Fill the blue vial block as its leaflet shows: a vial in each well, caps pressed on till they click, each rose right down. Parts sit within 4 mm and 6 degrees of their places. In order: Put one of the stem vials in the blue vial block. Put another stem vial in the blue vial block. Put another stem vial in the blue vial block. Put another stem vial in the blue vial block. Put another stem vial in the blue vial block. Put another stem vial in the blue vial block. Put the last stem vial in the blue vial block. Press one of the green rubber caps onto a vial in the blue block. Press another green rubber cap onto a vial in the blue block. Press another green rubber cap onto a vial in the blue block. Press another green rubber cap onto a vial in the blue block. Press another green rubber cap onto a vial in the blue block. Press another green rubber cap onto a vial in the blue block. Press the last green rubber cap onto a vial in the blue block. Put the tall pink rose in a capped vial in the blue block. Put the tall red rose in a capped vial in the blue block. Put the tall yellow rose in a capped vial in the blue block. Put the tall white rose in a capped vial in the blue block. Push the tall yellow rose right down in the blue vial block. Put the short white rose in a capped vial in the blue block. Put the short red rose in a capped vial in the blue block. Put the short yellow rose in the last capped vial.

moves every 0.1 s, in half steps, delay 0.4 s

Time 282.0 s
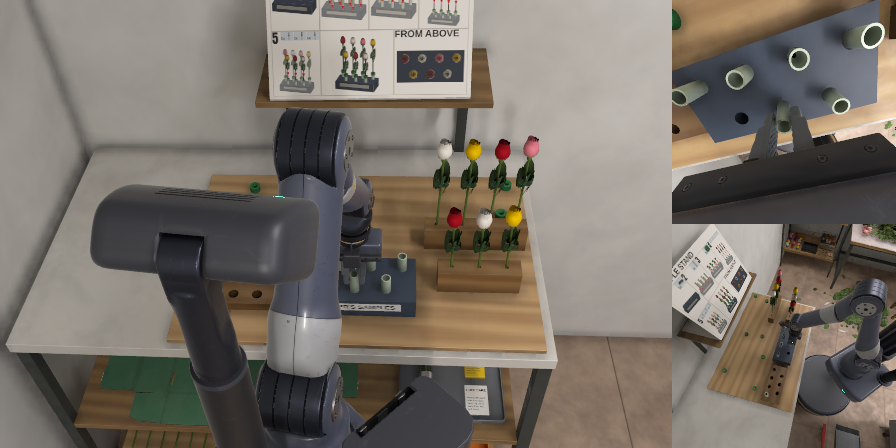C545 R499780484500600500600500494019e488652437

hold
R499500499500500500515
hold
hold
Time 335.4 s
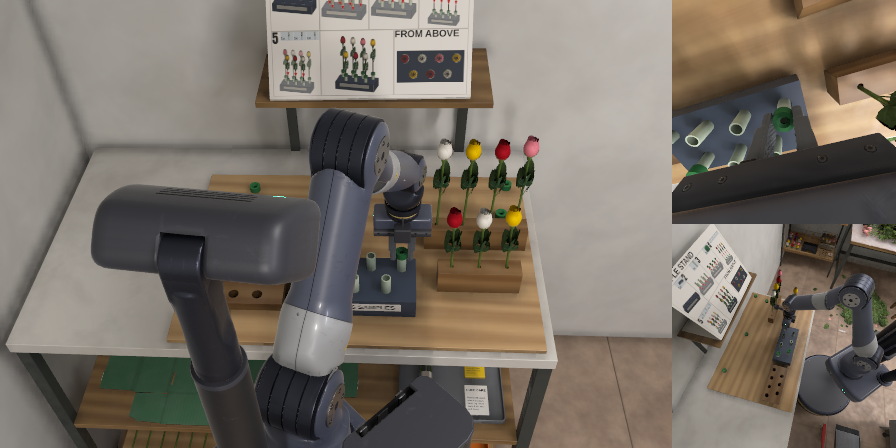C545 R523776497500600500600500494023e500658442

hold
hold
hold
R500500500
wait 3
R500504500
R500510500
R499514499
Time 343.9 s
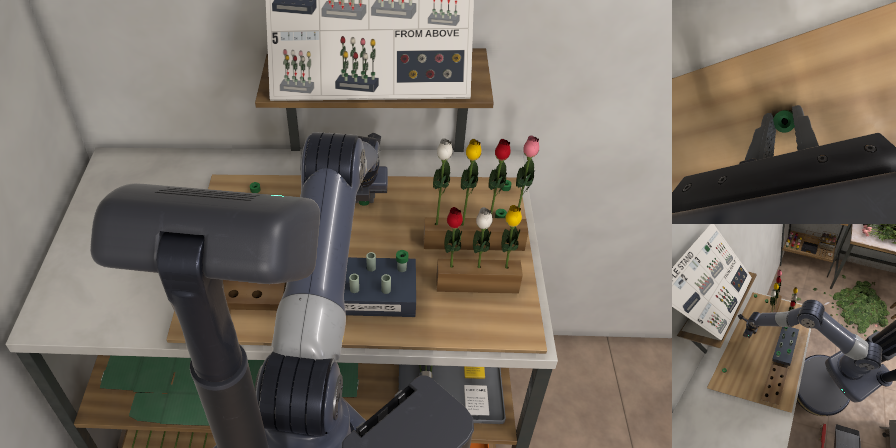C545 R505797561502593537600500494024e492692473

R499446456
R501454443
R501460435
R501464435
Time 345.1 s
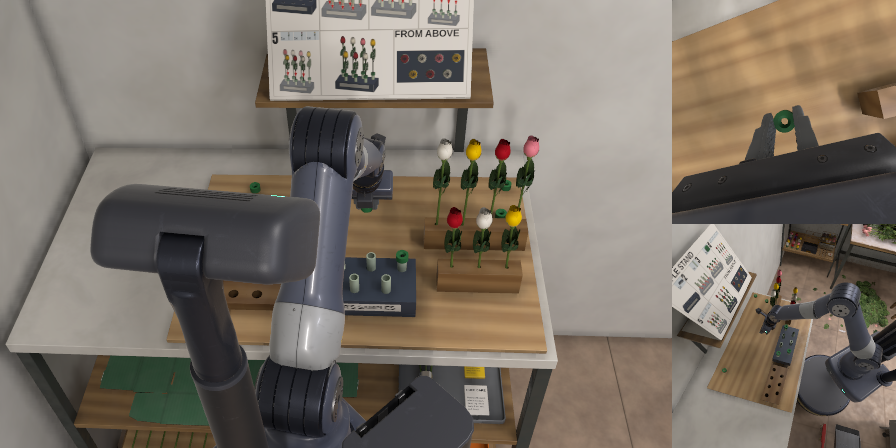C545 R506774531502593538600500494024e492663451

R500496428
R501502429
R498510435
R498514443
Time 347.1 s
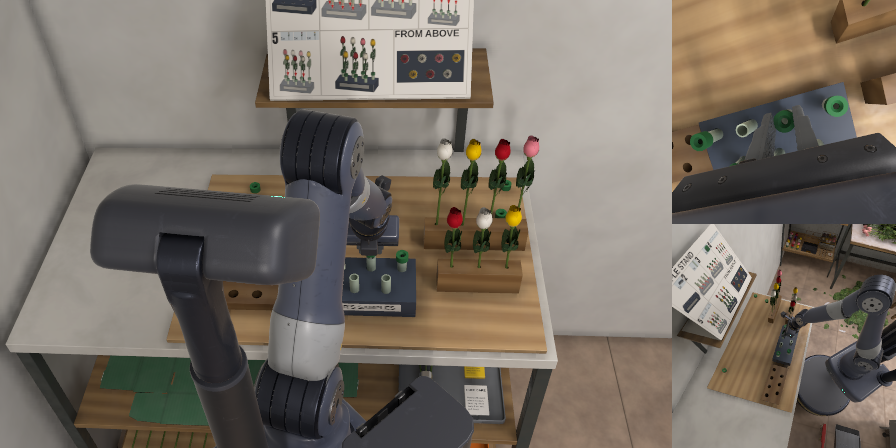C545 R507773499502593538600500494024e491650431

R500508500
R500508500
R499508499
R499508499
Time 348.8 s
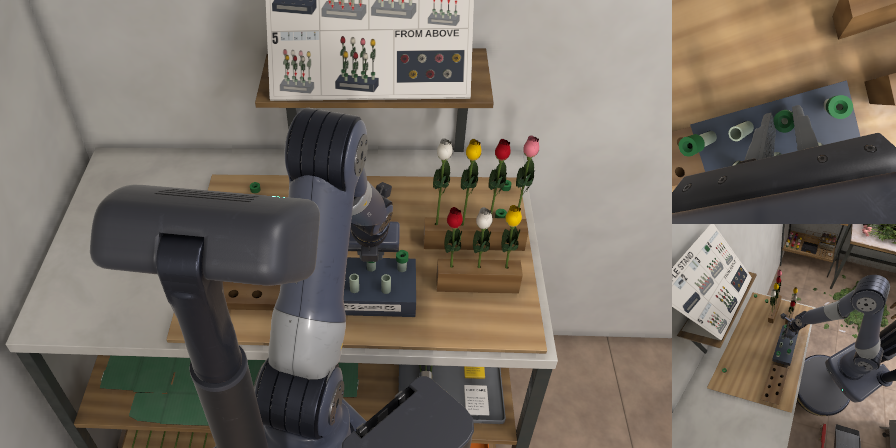C545 R508778499502593538600500494024e493652435

hold
R500508497
R500502497
R499490499
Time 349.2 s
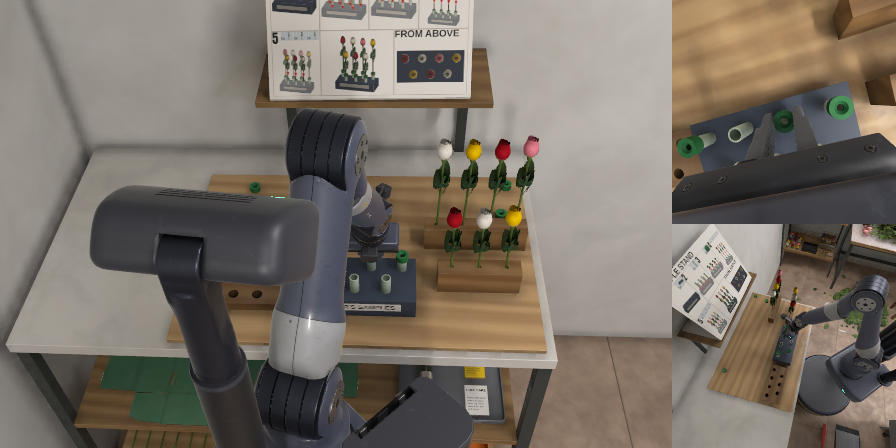C545 R508778499502592538600500494023e493652435

R499480499
R500478500
R500484500
R500492500
hold
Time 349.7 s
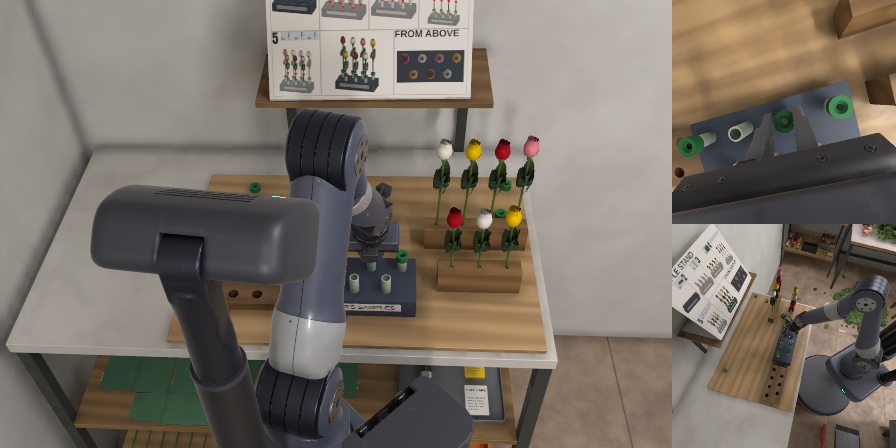C545 R508777499502593538600500494023e492651434

hold
R500502500
R499508499
R499516499
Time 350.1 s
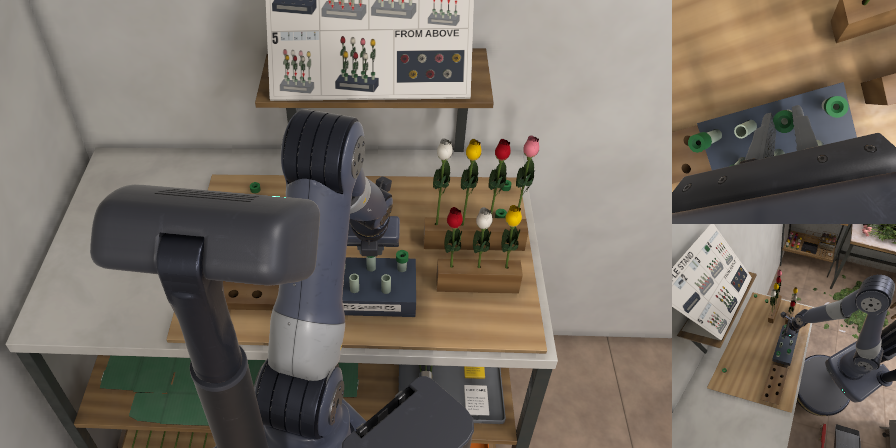C545 R508774499502593537600500494023e492650432

R500520497
R500518497
R499510499
R499504499
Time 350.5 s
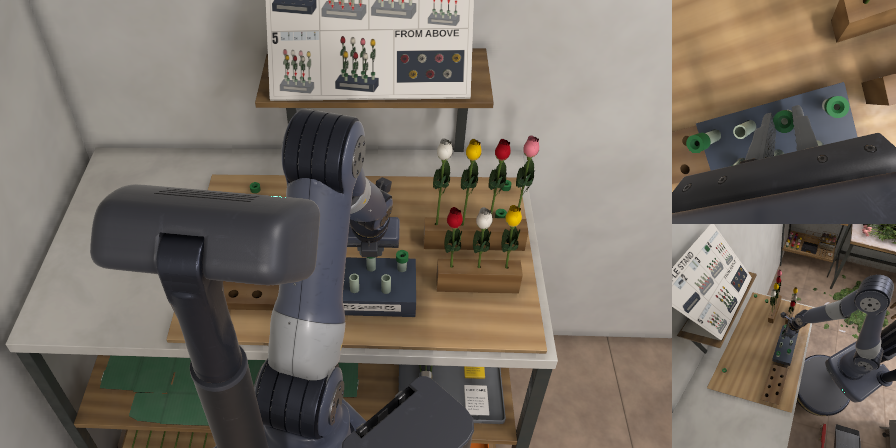C545 R508775499502593538600500494023e492650433

hold
hold
R500504500499500499519
hold
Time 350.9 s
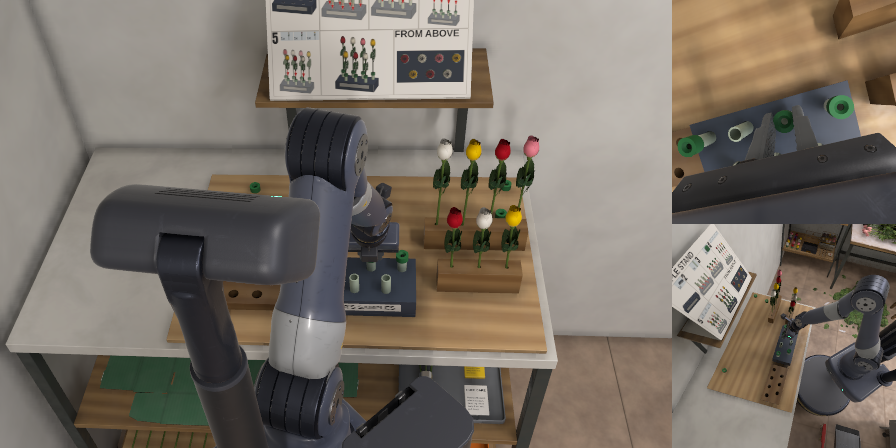C545 R508778499502593538600500494023e493652435

hold
hold
hold
hold
hold
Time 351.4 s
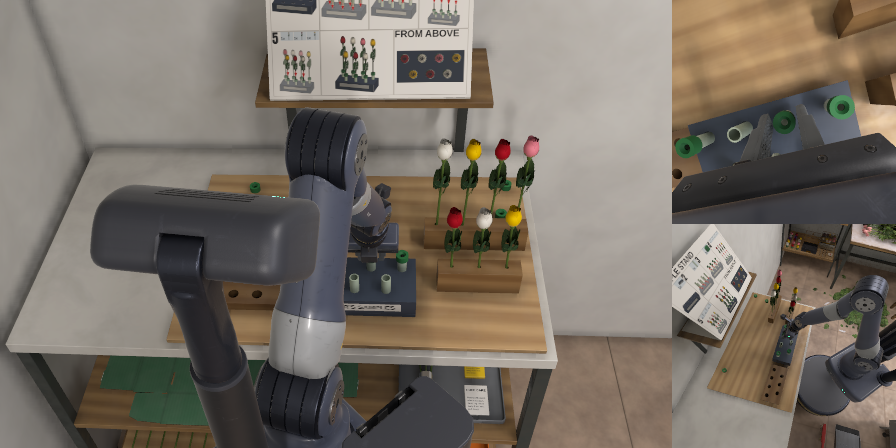C545 R508779499503593537600499494036e493652436

hold
R499496499
R499488499
R500476497
R501464499
R501464499
R500474500
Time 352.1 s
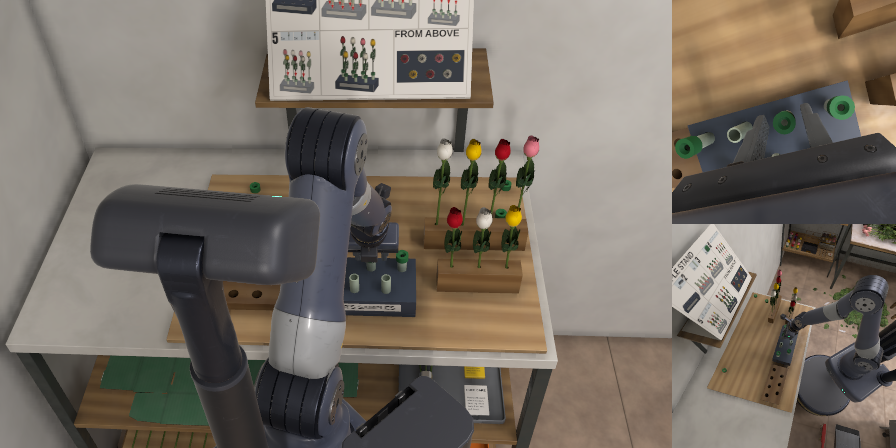C545 R507778499503593537600499494042e492651435

R500484500
hold
hold
hold
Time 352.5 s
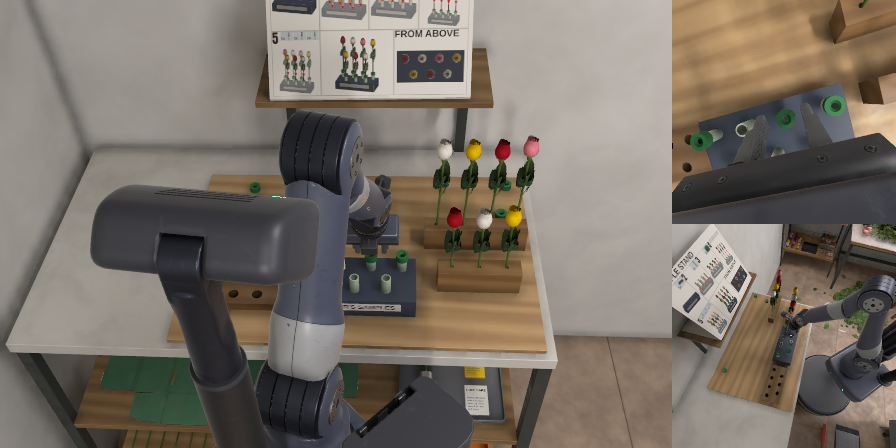C545 R508772499503593537600499494042e491649430

R491500508
R481500521
R465500536
R451502550
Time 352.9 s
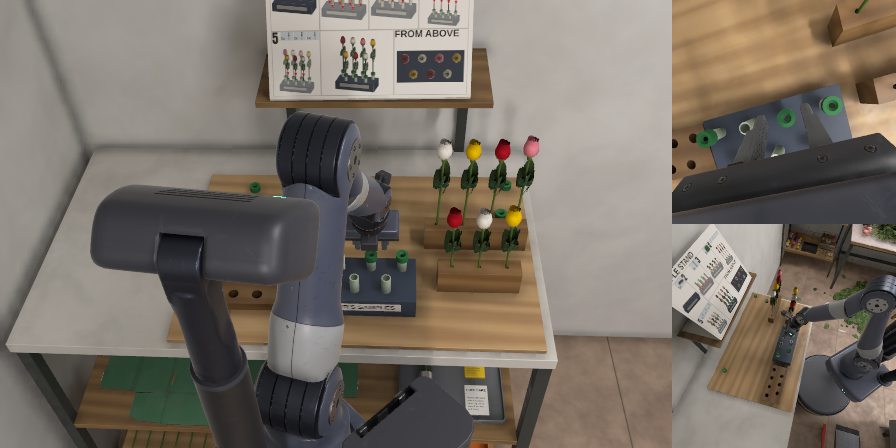C545 R508770499503593537600499494042e490648429

R442502558
R441502560
R441504560
R441504560501500501500
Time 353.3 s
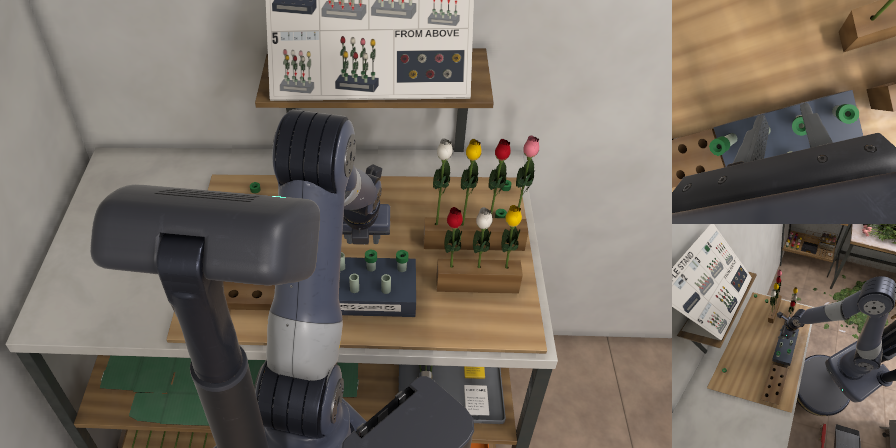C545 R502770505503593537600499494042e489649431

R442504558
R442506558
R444510560503500500500
R444512560
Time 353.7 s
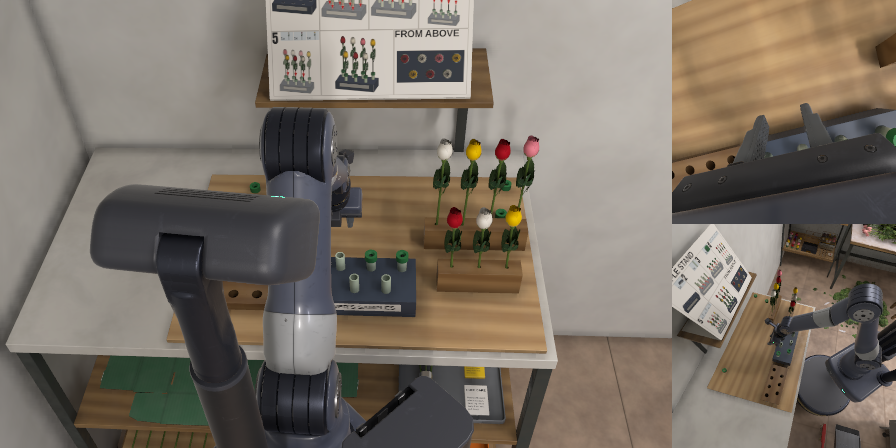C545 R487771520503593537600499494042e482654441

R445514558504500501500
R444516557504500501500
R442516558504498499500
R444514557504498499500
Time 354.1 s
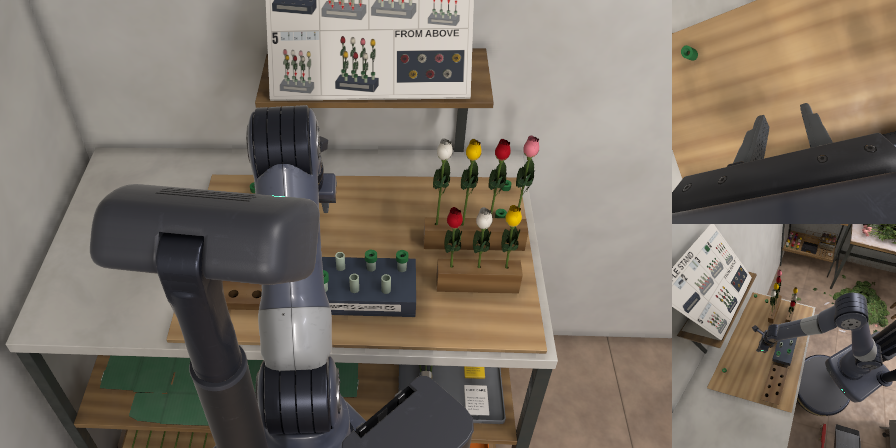C545 R476773531503592538600499494042e477659447

R444516557504500501500
R445516558504500501500
R447514560
R445514561503500500500
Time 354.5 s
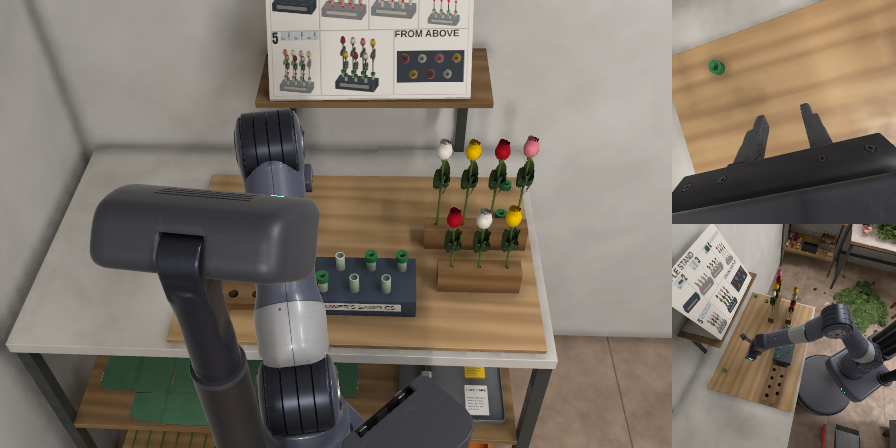C545 R463777544503592540600499494042e471666456

R447518560
R452522557504500501500
R461534552
R472542543503500500500
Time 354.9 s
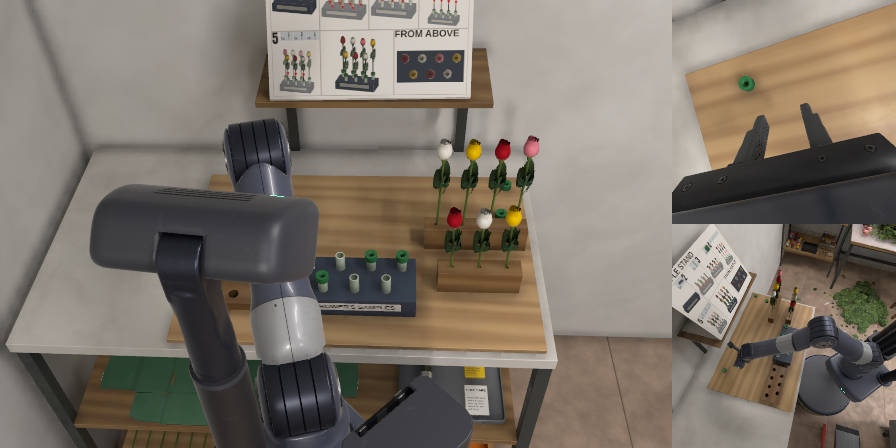C545 R451780557503591542600500494042e464677464

R481538529
R488524517
R497510506
hold
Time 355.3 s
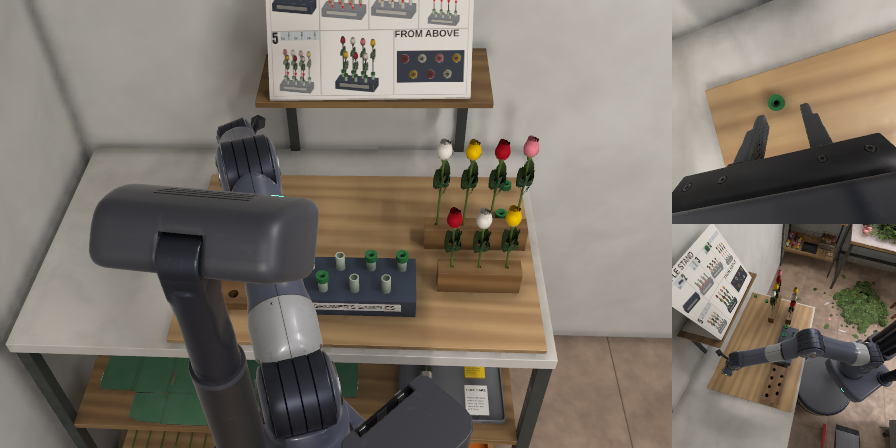C545 R441787569502590543600500494042e458691471

hold
hold
hold
hold
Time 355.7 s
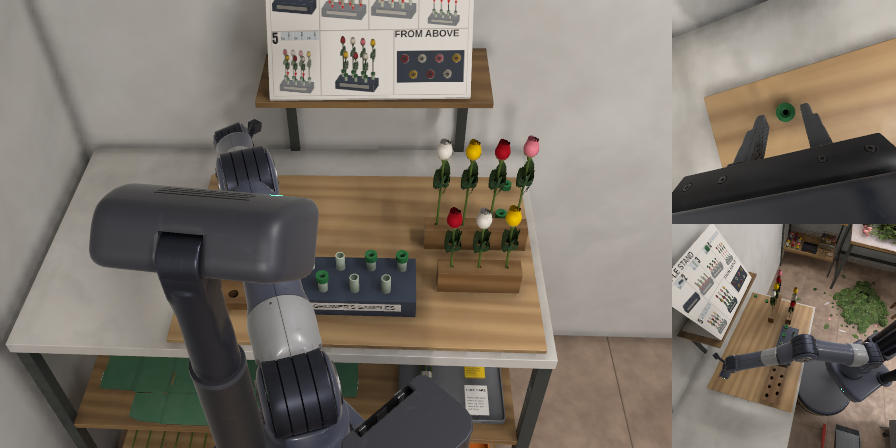C545 R438792572503590544600500494042e456700474

R503496497
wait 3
R501504501
R501510504
R500518506
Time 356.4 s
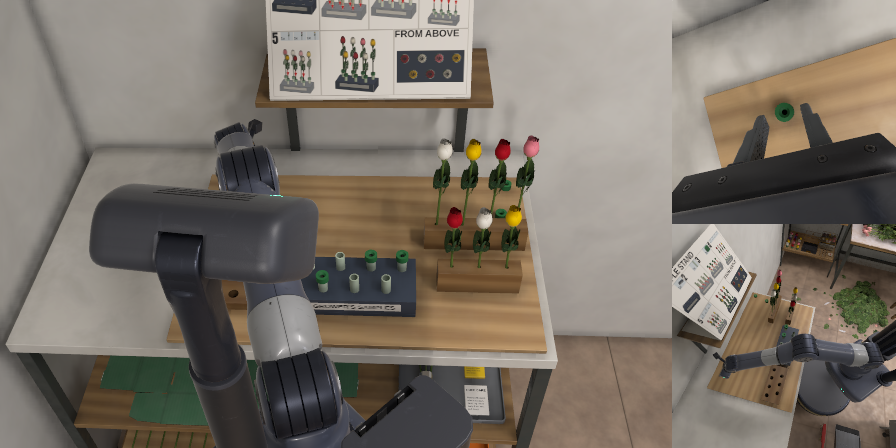C545 R439792572503590544600500494042e457699474

R501520507
R501518507
R501512504
R501504501
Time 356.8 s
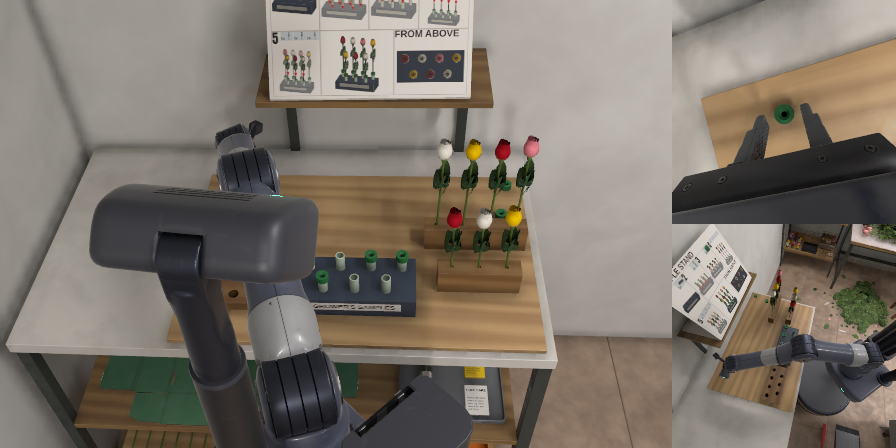C545 R439794573503590544600500494042e457701475

hold
hold
hold
R499498499500500500460
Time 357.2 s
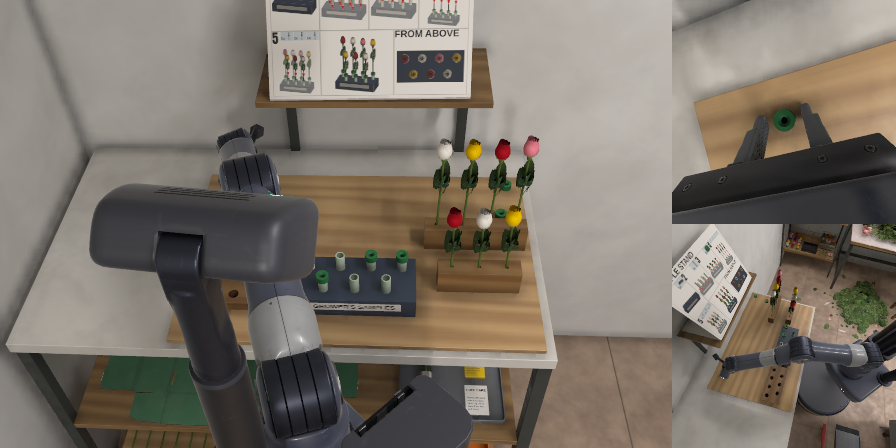C545 R439797575503590544600500494042e456705476

R499498499500500500460
R501498499500500500462
R501498499
hold
hold
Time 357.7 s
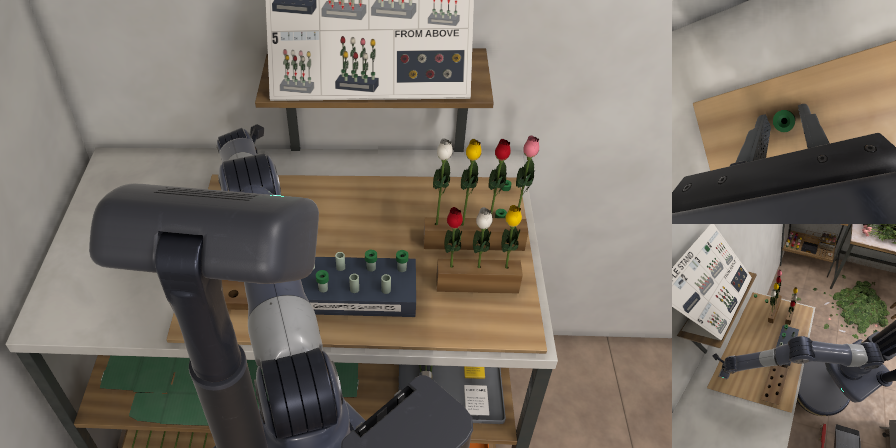C545 R439797575503590544600500494034e456705476

hold
hold
hold
hold
R503486494
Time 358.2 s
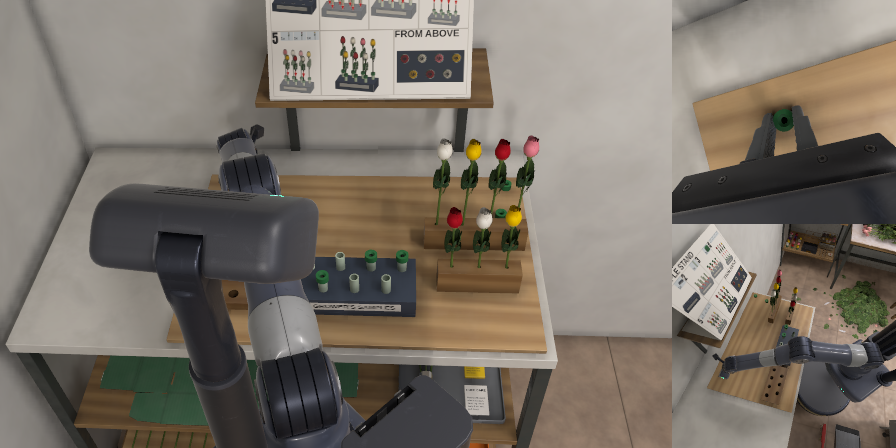C545 R439797575503590544600500494023e456706477

R503474489
R509456480
R515446472
R525452459
R535464450
R543472441
R546474441
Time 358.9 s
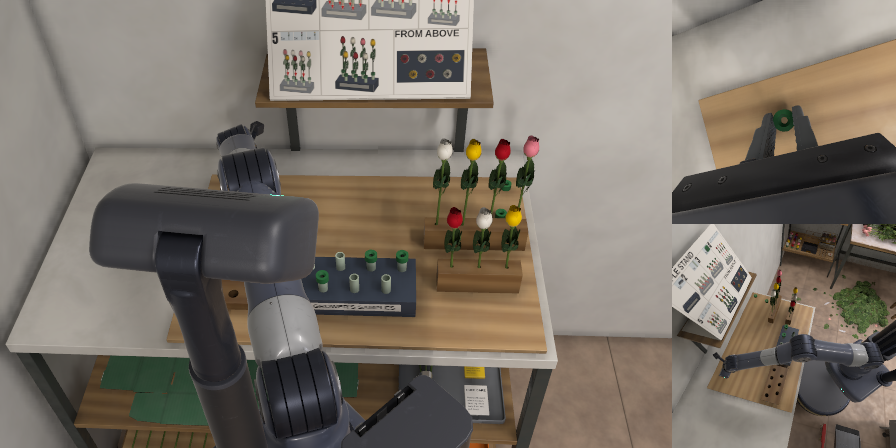C545 R440792573503590544600500494023e457700475

R548476440
R549478439
R548480440
R546478441
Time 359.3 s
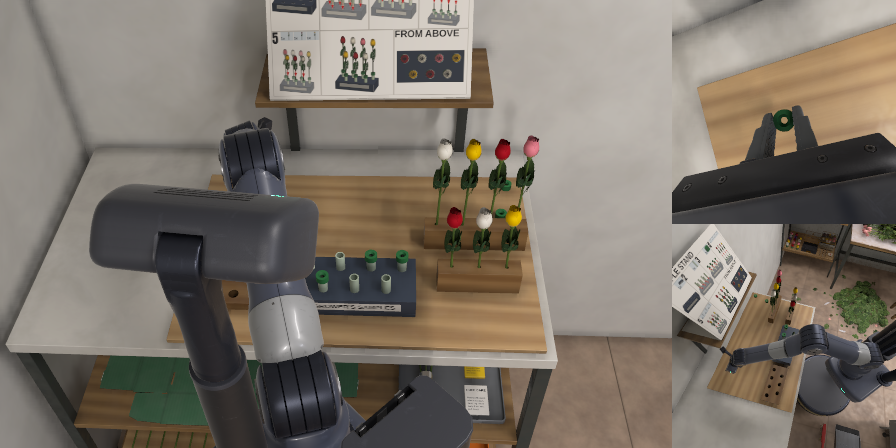C545 R447784563502590544600500494023e461684468

R548478443
R549478441
R549478441
R549478441
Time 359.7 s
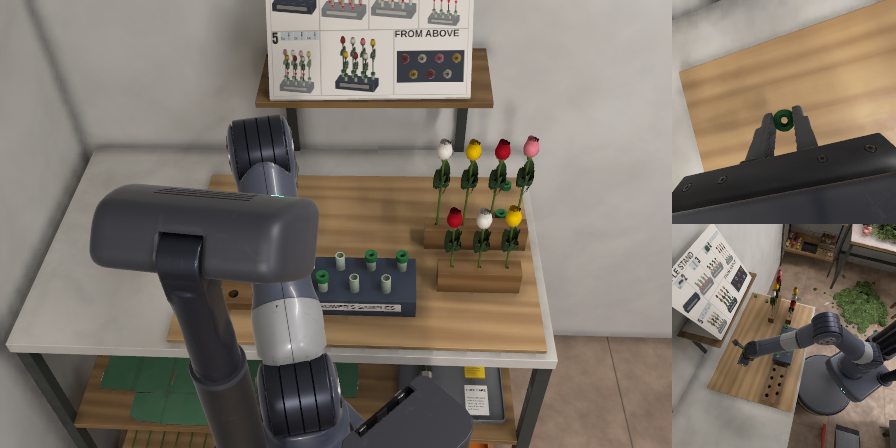C545 R458779550502590544600500494023e467672460

R546478441
R545478440
R543478439
R545480437
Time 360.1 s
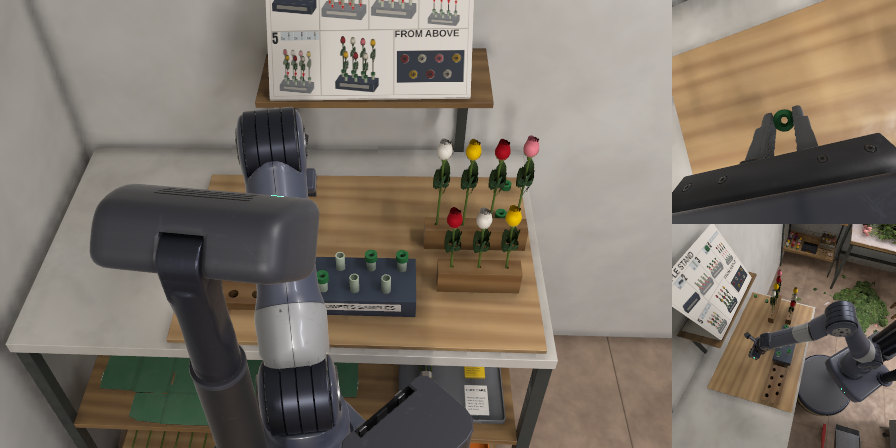C545 R470774536502590544600500494023e474661450

R541488436
R537496431
R531502428
R528506428
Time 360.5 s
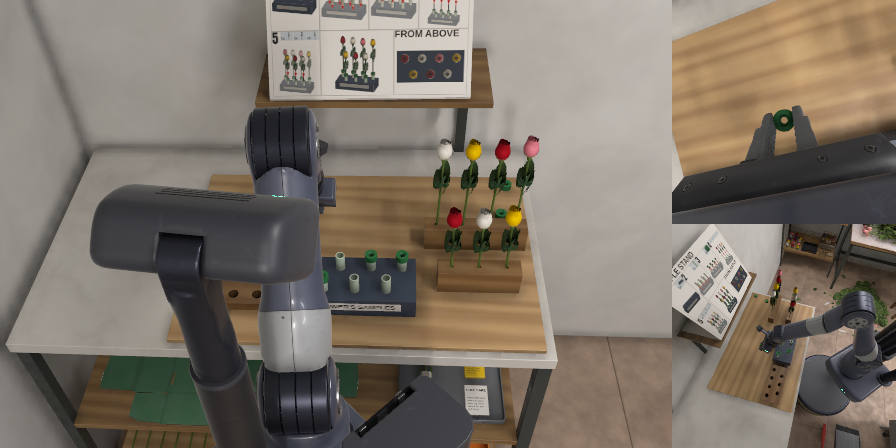C545 R479770525502590544600500494023e478655442

R524510435
R521516447
R515520469
R507520487
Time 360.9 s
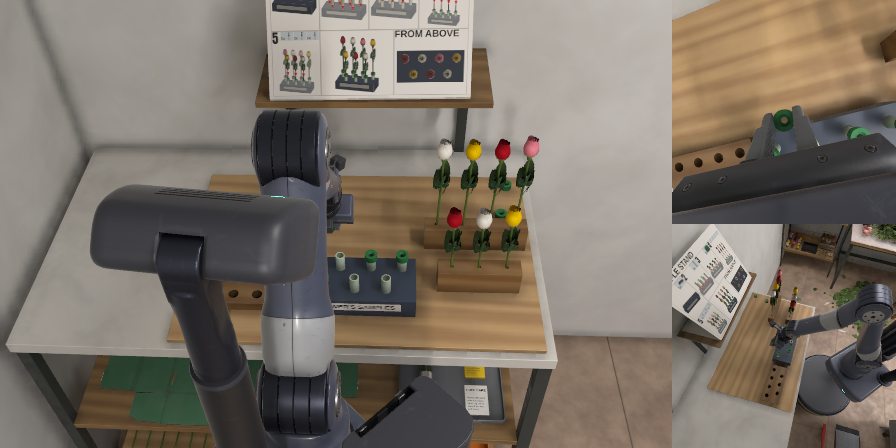C545 R487769510502590544600500494023e482649433

R503512497
hold
hold
hold
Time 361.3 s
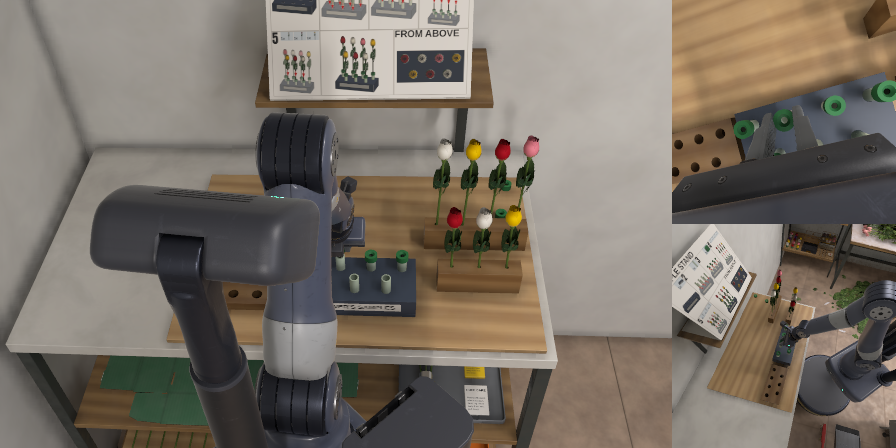C545 R492772499502590544600500494023e484648429

hold
R499500501
hold
R497500500
hold
R500500500
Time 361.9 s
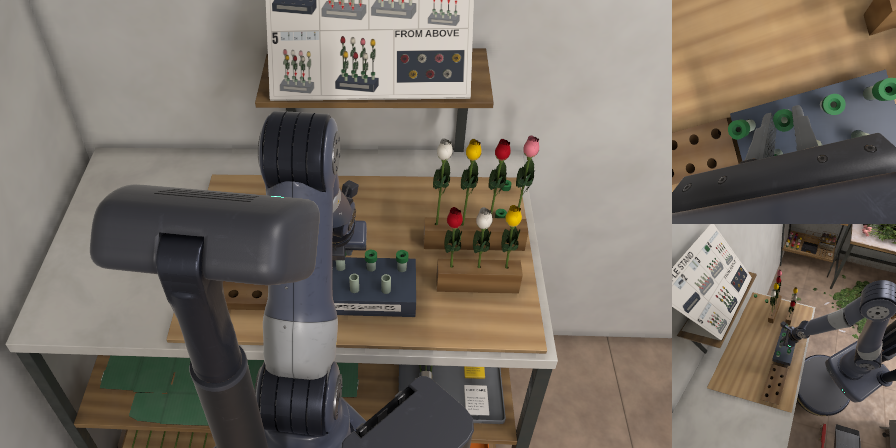C545 R492773499503590544600500494023e484648431

hold
R500502500
R500506500
R500508500
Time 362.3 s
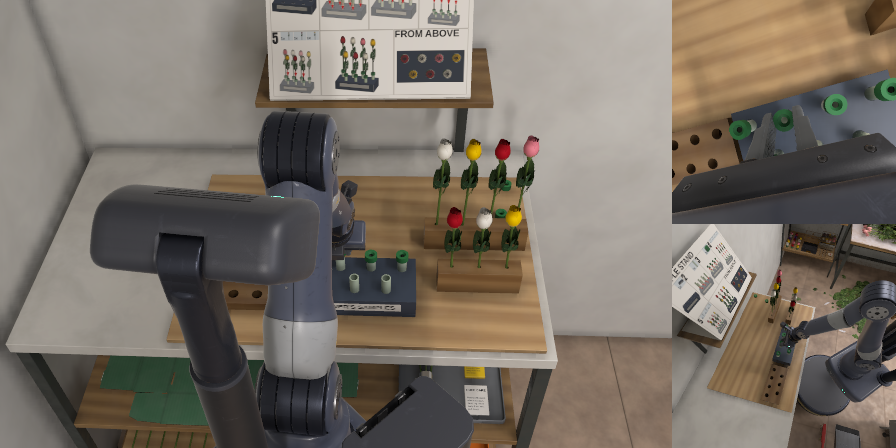C545 R492774499503590544600500494023e484649431

R500506500
R499506499
R499508499
R500508500
R500508500
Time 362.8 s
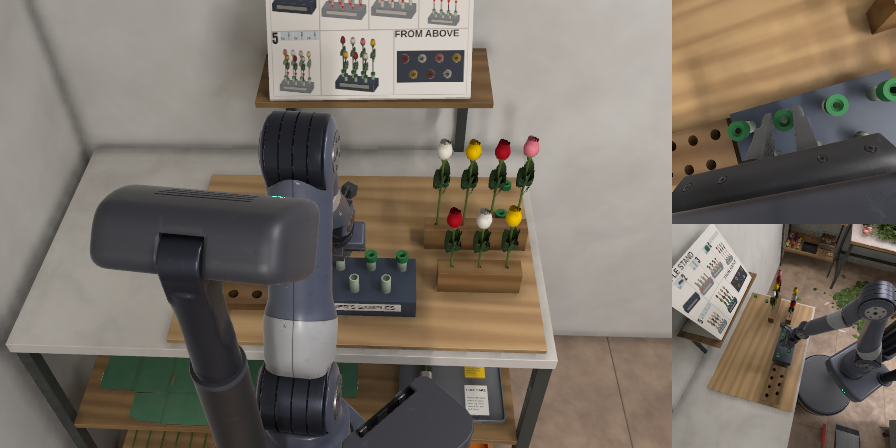C545 R492775500503590544600500494023e484649432

R500506500
hold
hold
R499504499
